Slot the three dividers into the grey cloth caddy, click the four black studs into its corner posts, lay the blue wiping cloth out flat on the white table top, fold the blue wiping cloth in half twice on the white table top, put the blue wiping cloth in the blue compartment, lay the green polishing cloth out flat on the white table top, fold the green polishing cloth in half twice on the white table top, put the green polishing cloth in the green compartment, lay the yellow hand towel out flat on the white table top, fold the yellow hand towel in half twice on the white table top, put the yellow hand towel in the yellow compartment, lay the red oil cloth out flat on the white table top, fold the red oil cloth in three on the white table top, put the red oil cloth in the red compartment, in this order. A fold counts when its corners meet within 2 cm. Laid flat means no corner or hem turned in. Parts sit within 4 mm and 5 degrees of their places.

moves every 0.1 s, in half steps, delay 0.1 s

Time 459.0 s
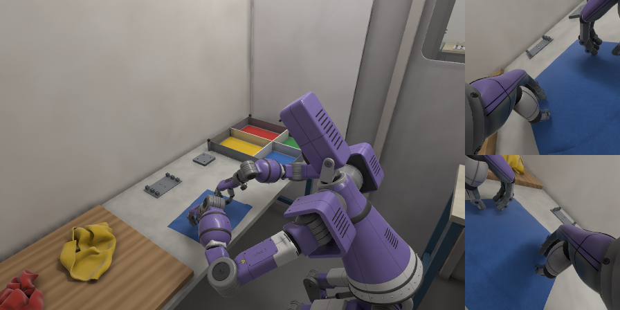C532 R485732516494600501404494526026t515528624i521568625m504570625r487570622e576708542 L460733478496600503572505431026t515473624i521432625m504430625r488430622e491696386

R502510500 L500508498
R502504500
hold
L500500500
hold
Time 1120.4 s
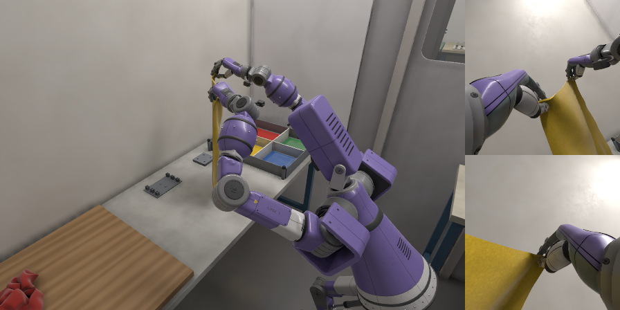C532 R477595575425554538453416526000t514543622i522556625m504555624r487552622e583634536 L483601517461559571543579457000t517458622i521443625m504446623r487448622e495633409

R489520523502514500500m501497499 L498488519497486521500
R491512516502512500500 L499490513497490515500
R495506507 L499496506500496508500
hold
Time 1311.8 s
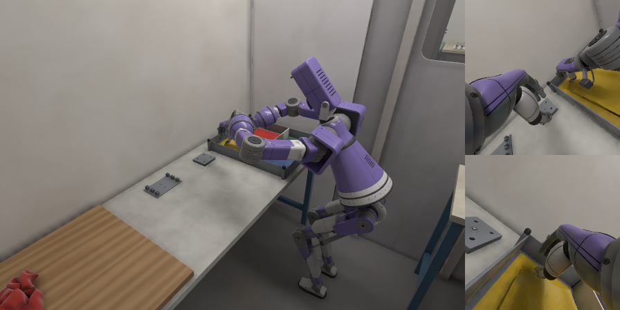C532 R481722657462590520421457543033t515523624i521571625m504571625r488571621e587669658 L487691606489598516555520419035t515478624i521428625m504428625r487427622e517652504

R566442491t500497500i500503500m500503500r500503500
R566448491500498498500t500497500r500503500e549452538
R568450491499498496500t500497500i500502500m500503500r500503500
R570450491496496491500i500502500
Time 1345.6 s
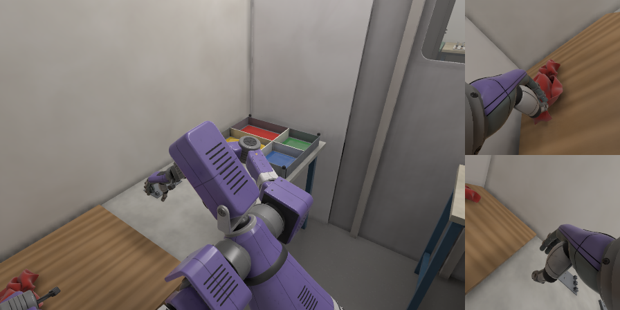C532 R416691479477597509411476538050t515514624i521579626m504579625r488580622e512655508 L339717370487599508582515445000t517456622i521444625m504443624r488447622e421676304

L503470503503502505500
L503468505503502505500
L504464509505502505500
L505458511507504505500
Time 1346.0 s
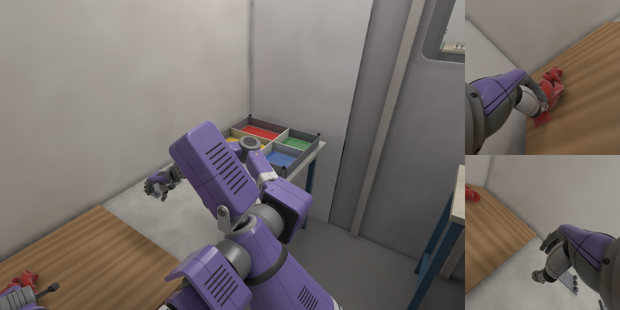C532 R416691479477597509411476538050t515514624i521579626m504579625r488580622e512655508 L339710370484598510581519445000t517456622i521444625m504443624r488447622e422674302

L507454515510506506500
L510452516510506508500
L510452516510506508500
L509450514510508506500
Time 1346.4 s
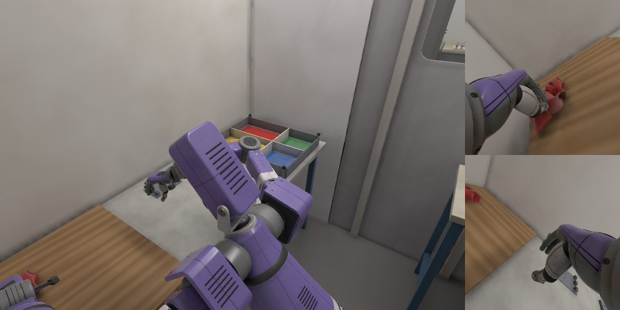C532 R416691479477597509411476538050t515514624i521579626m504579625r488580622e512655508 L341700374479596517578527444000t517456622i521444625m504443624r488447622e423671301

L507450515510508508500
L505452515510506508500
L506452519510506508500
L506452519510506508500
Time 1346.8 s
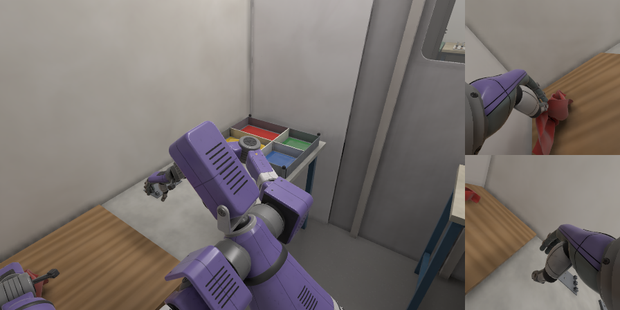C532 R416691479477597509411476538050t515514624i521579626m504579625r488580622e512655508 L342689377475594525573535442000t517456622i521444625m504443624r488447622e424670301

L508452517512506508500
L510452516512506506500
L508452519510506506500
L508450519510506508500
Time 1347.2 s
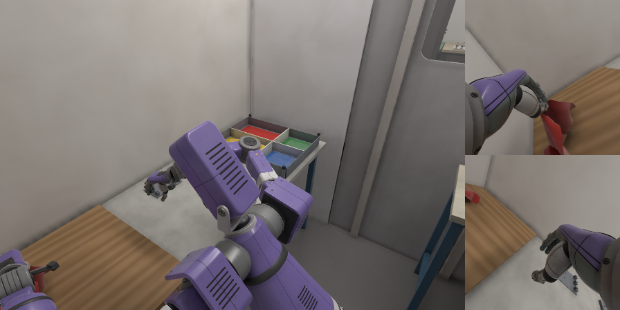C532 R416691479477597509411476538050t515514624i521579626m504579625r488580622e512655508 L344678381471590534569544442000t517456622i521444625m504444624r488447622e424669301

L508448517510506508500e495498505
L508448517510506508500
L507452515510506508500
L505466513508506507500
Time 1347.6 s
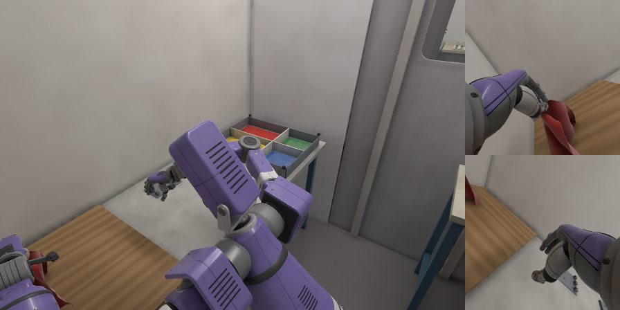C532 R416690479477597509411475538050t515514624i521579626m504579625r488580622e512655508 L346667386468585541563552442000t517456622i521443625m504444624r488447622e422670302

L505474511505504505500
L502488508
L500496502
hold
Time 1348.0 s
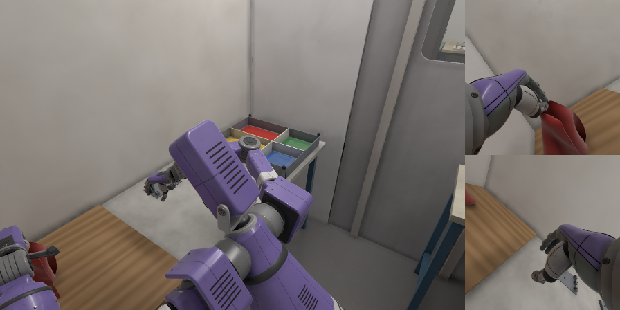C532 R416691479477597509411476538050t515514624i521579626m504579625r488580622e512655508 L346661388466582546559556443000t517456622i521443625m504444624r488447622e421671304

hold
hold
hold
hold
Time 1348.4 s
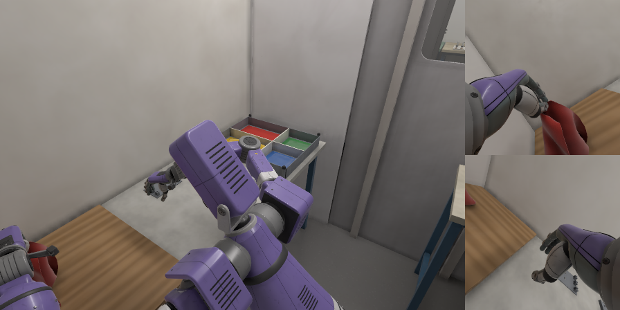C532 R416691479477597509411476538050t515514624i521579626m504579625r488580622e513655508 L346661388466582546560556443000t517456622i521443625m504444624r488447622e421671304

hold
hold
hold
hold
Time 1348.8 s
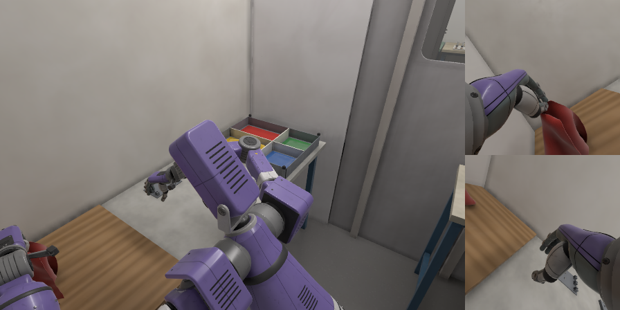C532 R416691479477597509411476538050t515514624i521579626m504579625r488580622e513655508 L346661388466582546560556443000t517456622i521443625m504444624r488447622e421671304

hold
hold
hold
hold
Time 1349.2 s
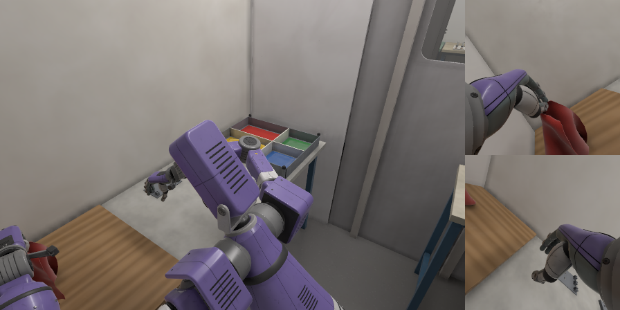C532 R416691479477597509411476538050t515514624i521579626m504579625r488580622e513655508 L346661388466582546560556443000t517456622i521443625m504444624r488447622e421671304

hold
hold
hold
hold
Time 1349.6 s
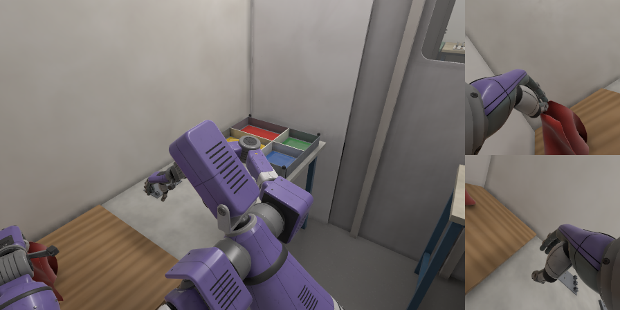C532 R416691479477597509411476538050t515514624i521579626m504579625r488580622e513655508 L346661388466582546560556443000t517456622i521443625m504444624r488447622e421671304

hold
hold
hold
hold
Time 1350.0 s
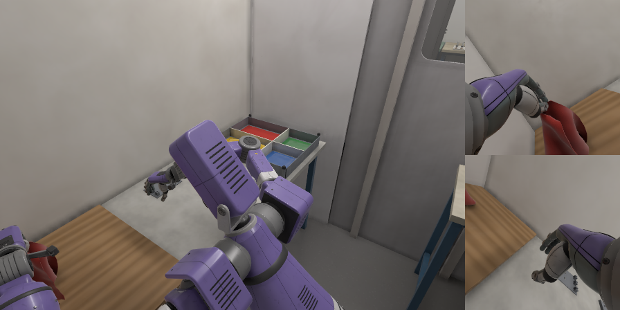C532 R416691479477597509411476538050t515514624i521579626m504579625r488580622e513655508 L346661388466582546560556443000t517456622i521443625m504444624r488447622e421671304

hold
hold
hold
hold
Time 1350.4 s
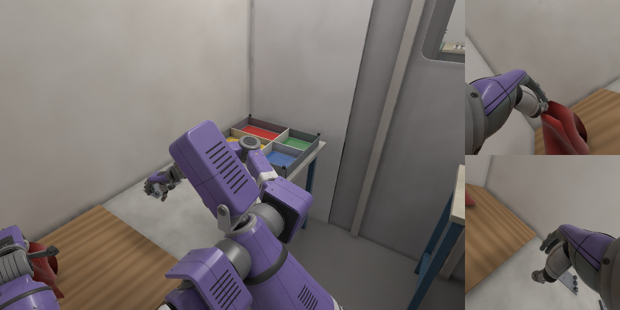C532 R416691479477597509411476538050t515514624i521579626m504579625r488580622e513655508 L346661388466582546560556443000t517456622i521443625m504444624r488447622e421671304

hold
hold
hold
hold
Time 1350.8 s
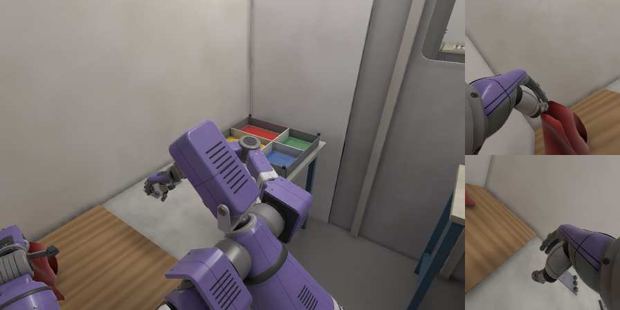C532 R416691479477597509411476538050t515514624i521579626m504579625r488580622e513655508 L346661388466582546560556443000t517456622i521443625m504444624r488447622e421671304

hold
hold
hold
hold
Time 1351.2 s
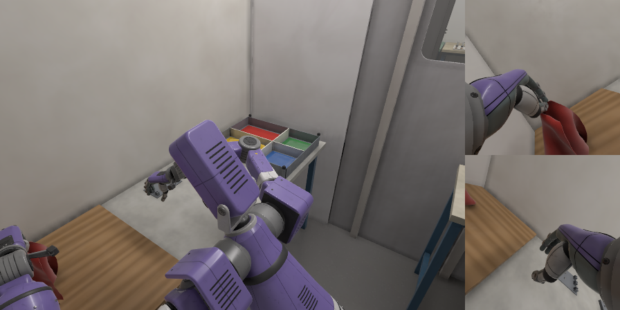C532 R416691479477597509411476538050t515514624i521579626m504579625r488580622e513655508 L346661388466582546560556443000t517456622i521443625m504444624r488447622e421671304

hold
hold
hold
hold
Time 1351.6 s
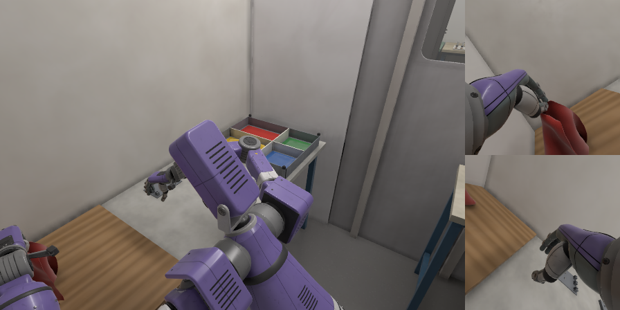C532 R416691479477597509411476538050t515514624i521579626m504579625r488580622e513655508 L346661388466582546560556443000t517456622i521443625m504444624r488447622e421671304

hold
hold
hold
hold
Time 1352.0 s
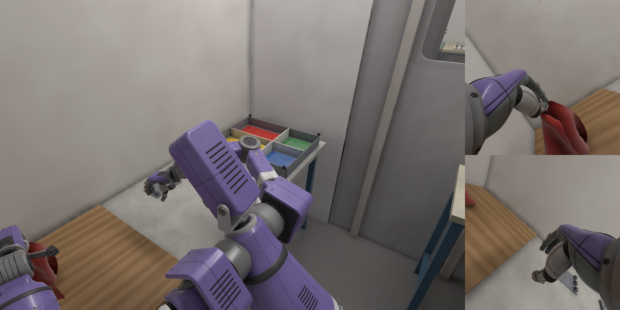C532 R416691479477597509411476538050t515514624i521579626m504579625r488580622e513655508 L346661388466582546560556443000t517456622i521443625m504444624r488447622e421671304

hold
R500498502494502501500r500499500 L503488505502502502500
R502496502489502505500t500501500i500499500 L508472510504506501500
R504494501483504506500 L512456516509508502500
R504494501477506507500r500499500 L515448521509510504500
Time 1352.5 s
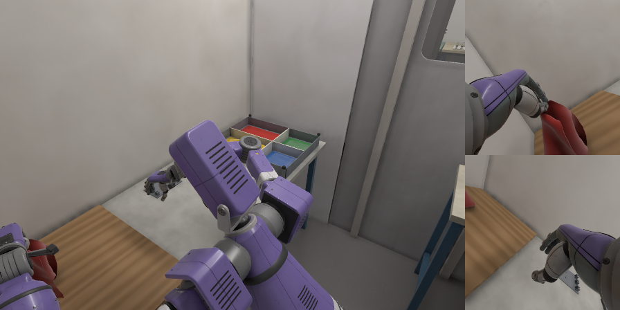C532 R416690479476597505411476539050t515514624i521579626m504579625r488580622e514656508 L347658389466581548558558442000t517456622i521443625m504444624r488447622e420672305

R505496503475506510500t500505500i500497500m500498500 L515446521509510504500e482502522
R505494503475506510500t500502500i500499500r500498500 L517446521511512504500
R506494501474506510500t500504500i500497500 L517444521511512504500
R506496501474506510500t500499500i500499500 L515444521510510506500
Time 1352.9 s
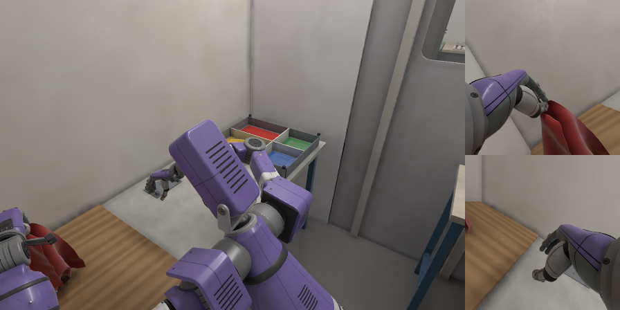C532 R417689479470595489415478547045t515517624i521577626m504578625r488579622e518659510 L351646394469577556552563443000t517456622i521443625m504444624r488447622e416672310

R505496503475506510500t500499500m500499500 L515444521510510506500
R504496501475506508500t499500500r500499500 L517446523511512504500
R506496501475506508500t500501500 L519444522511512504500
R508494500474506510500i500499500m500499500r500498500 L521444522511510504500
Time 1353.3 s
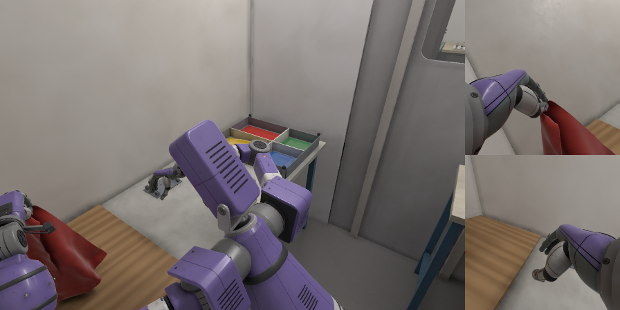C532 R418688478463589473418482555044t515517624i521576626m504577625r488577622e523662511 L354634399471571564545569444000t517456622i521444625m504444624r488447622e411672318

R508494498475504510500 L522446526511510504500
R506496499475506510500 L523446530509512504500
R506498499478506511500t500505500i500497500m500499500 L525450529509512504500
R506498499480506513500t500501500i500499500r500499500 L527454529509510502500
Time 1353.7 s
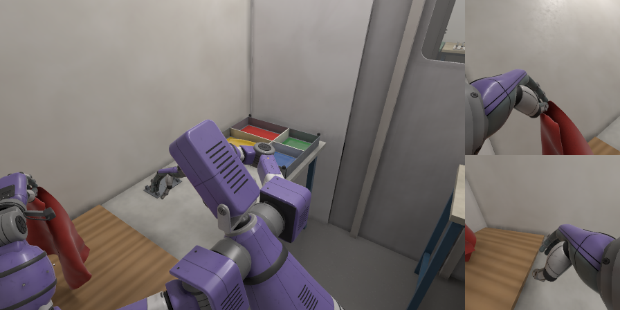C532 R419686477455579459422488561042t515518624i521575626m504576625r488576622e528666512 L359621405475565572538575445000t517456622i521444625m504444624r488447622e407670326

R507496496483506514500t500504500i500498500m500498500 L529456528507510503500
R507496496481508515500t500499500i500501500e523510501 L531456530507512503500
R507496494480508513500 L536458531508512500500e493480522
R507496494482506512500t500499500i500501500r500499500 L540462530508510500500
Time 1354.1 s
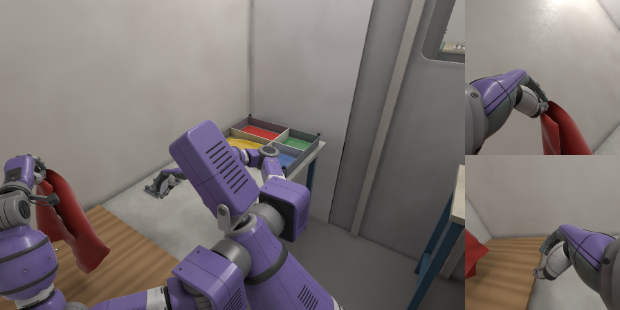C532 R420685476445567451427489567037t515521624i521573626m504574625r488575622e534669513 L366611412480561577532578447000t517456622i521444625m504445624r488447622e404666333

R507494492483506514500 L539458528509510502500
R507498494482508512500i500499500 L536458533507512503500
R505496495480506513500t500501500m500499500 L534462533506512501500
R505496495481506515500t500501500m499500500r500499500 L534462531508512500500
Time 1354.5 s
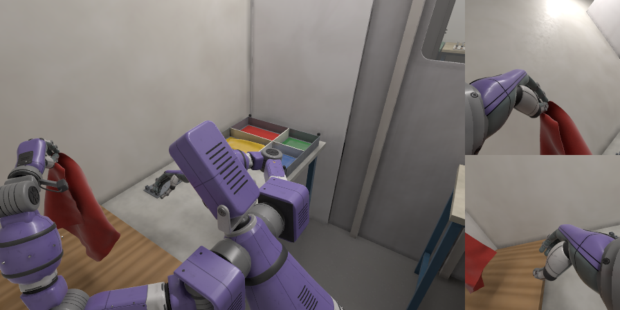C532 R422683475437555445431492572039t515520624i521574626m504574625r488574622e537673512 L374602419486556582527581448000t517456622i521444625m504445624r488447622e402662339

R507496492483506514500t500505500i500497500m500499500 L535462529509510502500
R508498492482508512500t499500500i500499500 L535464527507510503500
R508498492480508513500t500501500 L535464529507512503500
R507498494482506512500t500499500 L533464528508512500500
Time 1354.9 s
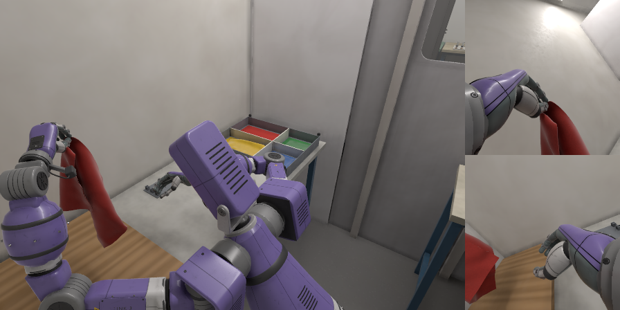C532 R423682473429540442436496576034t515523624i521572626m504573625r488573622e540678512 L382594425493552585521584451000t517456622i521444625m504445624r488447622e401658346

R505498495486504511500 L528468523506508501500
R503500495490504508500 L520474518504506501500
R501500496 L510484510
L503494503
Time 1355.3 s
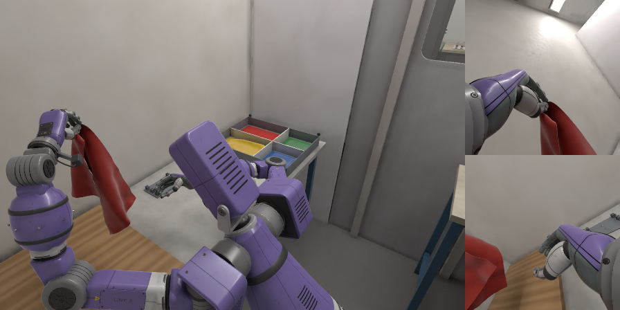C532 R424681472424528441439500579035t515522624i521572626m504572625r488573622e542683511 L389587431498548588517587453000t517456622i521444625m504445624r488447622e401654352

R500500500498500500500
hold
R500500500500500500500
hold
